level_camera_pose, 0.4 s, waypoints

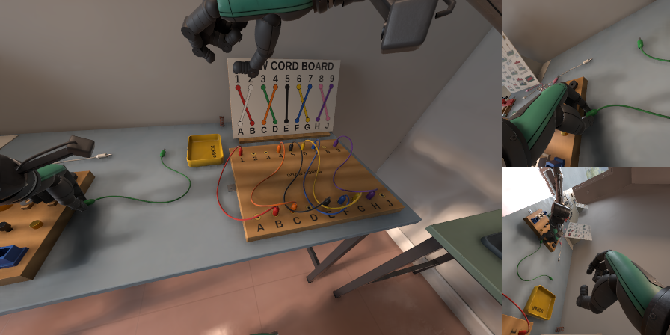R -39 64 282, -38 79 48, -93 -33 -19, 13, tips 17 27 107, 17 67 108, 6 44 74, -10 40 66, -22 39 59. L -357 330 216, 2 100 3, 64 1 -77, 0, tips 15 -35 124, 16 -58 125, 7 -44 64, -10 -41 56, -22 -41 52. Base. Camera 1165, 4 69 73, 100 -6 0
R490516321462579548407467481013t500500500i500500500m500500500r500500500l500500500 L411583304502600503564501423000t500500500i500500500m500500500r500500500l500500500 B500500500

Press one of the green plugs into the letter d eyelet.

Rr500501500 L425569310521596517541507409000t501489497i501509497m500499499r500498499l500499499
